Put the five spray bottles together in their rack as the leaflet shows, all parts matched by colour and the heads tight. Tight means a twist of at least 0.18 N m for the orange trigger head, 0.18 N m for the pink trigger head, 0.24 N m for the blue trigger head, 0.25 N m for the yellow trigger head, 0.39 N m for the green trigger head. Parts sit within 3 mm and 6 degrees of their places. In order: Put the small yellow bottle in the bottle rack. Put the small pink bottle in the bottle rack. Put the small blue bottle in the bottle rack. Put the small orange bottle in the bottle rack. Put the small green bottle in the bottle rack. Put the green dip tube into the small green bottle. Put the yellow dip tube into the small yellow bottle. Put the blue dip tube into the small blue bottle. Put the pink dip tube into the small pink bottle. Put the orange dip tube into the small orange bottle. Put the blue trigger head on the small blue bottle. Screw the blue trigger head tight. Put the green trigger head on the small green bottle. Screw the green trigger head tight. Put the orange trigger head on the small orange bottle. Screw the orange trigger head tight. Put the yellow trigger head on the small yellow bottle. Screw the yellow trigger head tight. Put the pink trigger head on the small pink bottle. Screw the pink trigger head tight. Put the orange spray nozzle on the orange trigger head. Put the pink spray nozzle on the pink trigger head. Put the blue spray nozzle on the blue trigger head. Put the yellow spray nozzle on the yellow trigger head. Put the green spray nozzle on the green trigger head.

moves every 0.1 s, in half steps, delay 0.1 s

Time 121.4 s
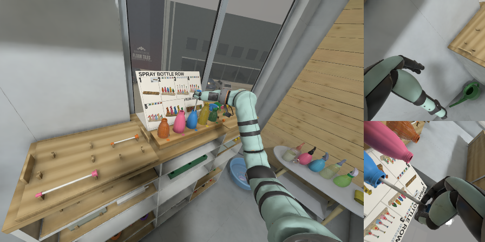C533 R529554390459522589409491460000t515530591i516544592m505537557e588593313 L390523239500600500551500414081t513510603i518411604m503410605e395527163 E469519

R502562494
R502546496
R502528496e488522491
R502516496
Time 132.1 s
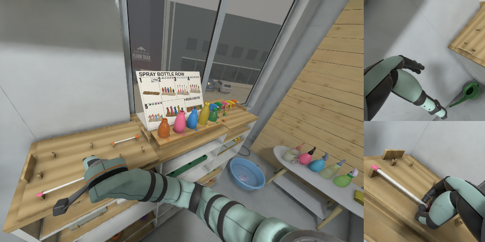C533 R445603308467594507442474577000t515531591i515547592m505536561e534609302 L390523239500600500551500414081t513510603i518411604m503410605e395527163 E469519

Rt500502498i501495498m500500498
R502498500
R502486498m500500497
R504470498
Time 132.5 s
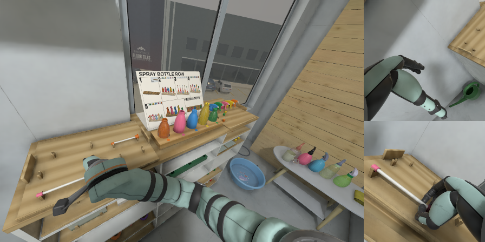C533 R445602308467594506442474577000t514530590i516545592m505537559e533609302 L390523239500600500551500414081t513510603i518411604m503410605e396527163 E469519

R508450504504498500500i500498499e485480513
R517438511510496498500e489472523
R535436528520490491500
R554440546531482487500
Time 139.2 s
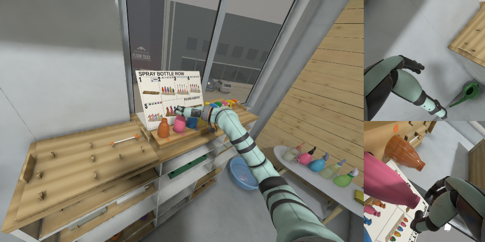C533 R513567377457521588410491458019t514517590i514562592m505536562e598594306 L390523239500600500551500414081t513510603i518411604m503410605e395527163 E469519

R475482479482510509500t500503500i500497500
R451490476471516513500t500505500i500495500
R431496471459524516500e443504533
R421496470453528518500t499500500i500499500e418512538
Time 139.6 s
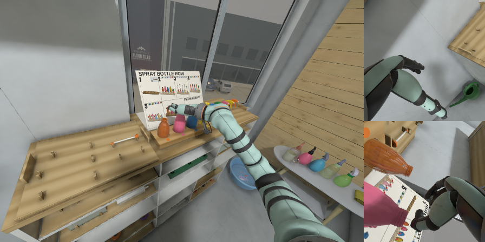C533 R502565371466537586407475473014t514521590i514558592m505536562e591594311 L390523239500600500551500414081t513510603i518411604m503410605e395527163 E469519

R417492470451528522500t500501500i500498499m500500498e404510538
R414490468451528522500t500501500i500499500m500501500e394504537
R414492468451530522500t500501500i500497500m500500499e389498531
R419496472449530522500t500501500i500500501m500500501e391494521
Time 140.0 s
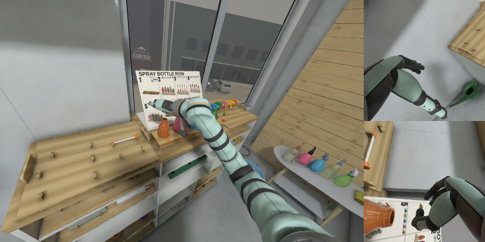C533 R484565364476564573410458507012t514522590i514556591m505537562e568595318 L390523239500600500551500414081t513510603i518411604m503410605e395527163 E469519

R427504473449528522500e394496511
R441524479451528522500i500501500
R455544486451528520500
R472564491451528520500
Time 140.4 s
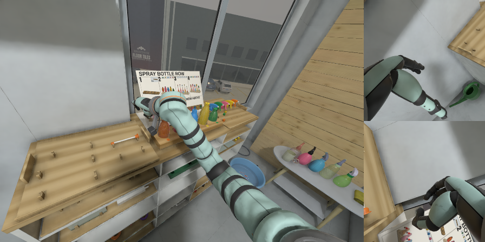C533 R472570358479583551420455539011t514522590i514557592m505536562e552595318 L390523239500600500551500414081t513510603i518411604m503410605e396527163 E469519

R484578495451530522500
R488580497453528522500
R490574496457524518500
R494556498467518514500
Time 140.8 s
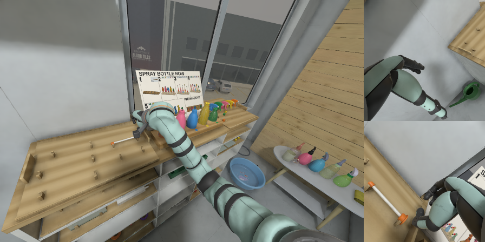C533 R466590356473595518439469573012t514522590i514557592m505536562e544605310 L390523239500600500551500414081t513510603i518411604m503410605e395527163 E469519

R496534498478512509500
R500514498490506504500
hold
hold
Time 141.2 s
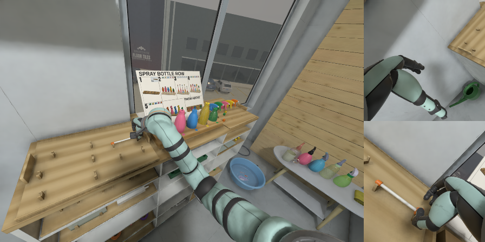C533 R465595356470595510445474579012t514522590i514557592m505536562e543607307 L390523239500600500551500414081t513510603i518411604m503410605e395527163 E469519

hold
R502498500
R500502500
R498510498498498502500
R496520498498496504500t500501500i500499500
R494528500498496504500t501503499i501497499m500500498
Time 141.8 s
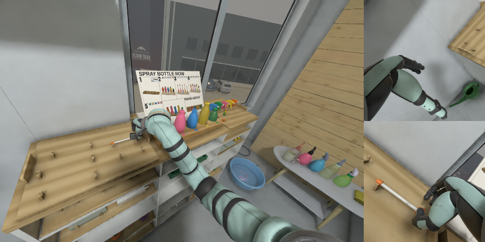C533 R465597356469595509444474579012t514522590i514557592m505536562e543608307 L390523239500600500551500414081t513510603i518411604m503410605e396527163 E469519

R494528500498496504500t500501500i500499500m499500500
R494518500t500503499i500497499m500500499
R498508500t500503500i500496500m500500501
Ri500495500
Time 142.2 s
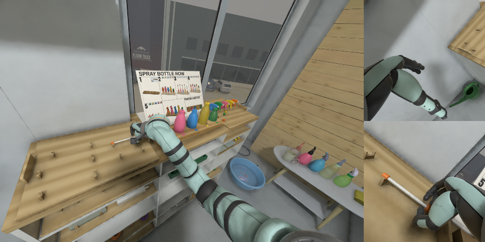C533 R463602356467594508443474578009t514524590i515555591m505536561e544609305 L390523239500600500551500414081t513510603i518411604m503410605e395527163 E469519

Rt500503501i500496501
R502502500i500495500
Rt500502500i500495500
Rt500502500i500495500
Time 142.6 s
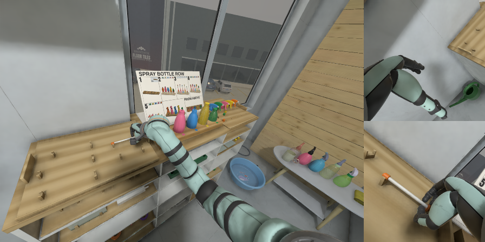C533 R463602356467594508443474578002t514528591i515549592m505536561e544610306 L390523239500600500551500414081t513510603i518411604m503410605e395527163 E469519

Rt500503500i500495500
Rt500504500i500500499
Rt500504500i500501499
Rt500500499i500497498
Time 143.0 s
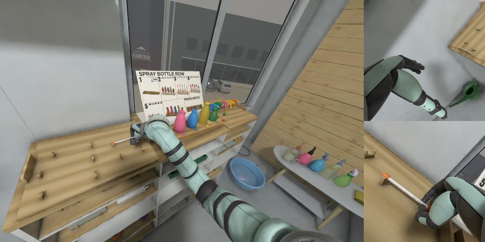C533 R463602356467594508443474578000t514530591i515546593m505536561e544609306 L390523239500600500551500414081t513510603i518411604m503410605e395527163 E469519

Rt501501498i501494498m500500499
Rm500500498
R502494498m500500497
R502484498t500502499
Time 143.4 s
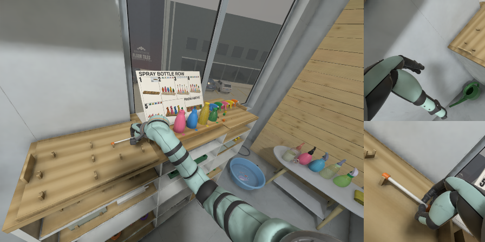C533 R463603356468594508443474578000t515530590i516545592m505537559e544609306 L390523239500600500551500414081t513510603i518411604m503410605e396527163 E469519

R504468498t500503499i501497499m500500498
R504450498504498500500t500502499i500499499
R504436498514494495500
R506430498524486489500i500498499
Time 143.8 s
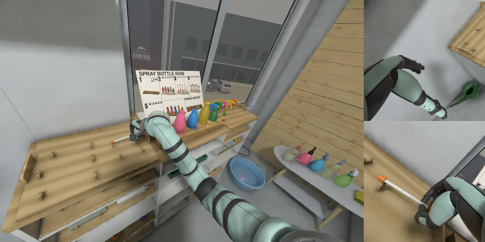C533 R463596356467594508442473577000t515530590i516545592m505537557e543607307 L390523239500600500551500414081t513510603i518411604m503410605e396527163 E469519

R508426498533480484500
R510424498545474482500
R510424496549470482500
R510424496549470480500
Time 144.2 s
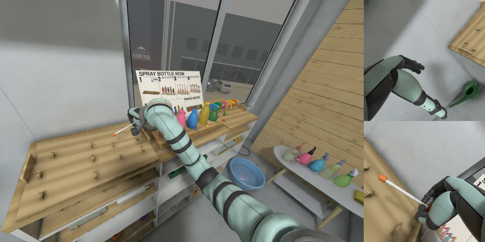C533 R464579356475591533427460555000t515530590i516545592m505537557e545597315 L390523239500600500551500414081t513510603i518411604m503410605e396527163 E469519

R516430497549470480500
R526442499549470482500
R540458504549472482500
R556476509549472480500
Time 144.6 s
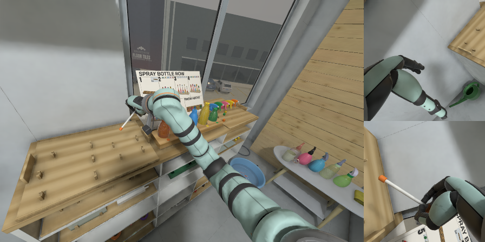C533 R468566357476578558413456523000t515530590i516545592m505537557e550592319 L390523239500600500551500414081t513510603i518411604m503410605e396527163 E469519

R567482511549470480500
R569480511549470480500t500503499
R567472511551470480500
R565462511551470480500e578480489
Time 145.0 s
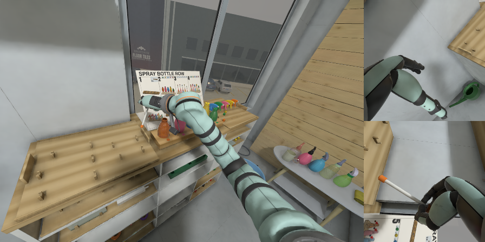C533 R480560360470554578407466487000t515530590i516545592m505537557e569590320 L390523239500600500551500414081t513510603i518411604m503410605e395527163 E469519

R557462511545474482500t501503499
R547468514539478484500i501497499m500501499
R535478514528484489500
R523490511516490493500
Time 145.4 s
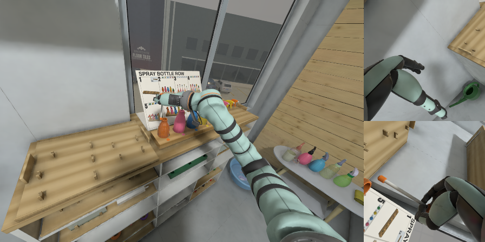C533 R493551365457527586410489458000t515530590i516545592m505537556e586585318 L390523239500600500551500414081t513510603i518411604m503410605e395527163 E469519

R512498507i500498499
Rm500499501
hold
hold
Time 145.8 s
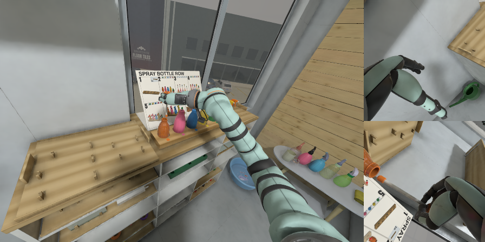C533 R495551366455523586411493455000t515530590i516545592m505537556e588584317 L390523239500600500551500414081t513510603i518411604m503410605e395527163 E469519

R500500496502500502500
R500506496502500504500
R500516496502500506500
R500526496502500506500
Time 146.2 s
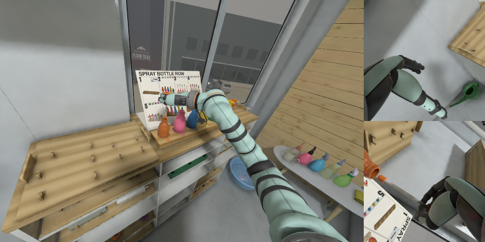C533 R495553366454522586411491455000t515530590i516545592m505536557e588588316 L390523239500600500551500414081t513510603i518411604m503410605e395527163 E469519

R500540496502500504500
R502554496
R504558496e499546472
R504556496
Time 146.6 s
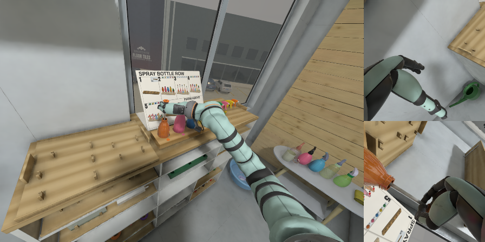C533 R494563365454520587411490455000t515530590i516545592m505536557e588597311 L390523239500600500551500414081t513510603i518411604m503410605e395527163 E469519

R502546496
R502532496
R502518496
R502508496t500502499i500498499
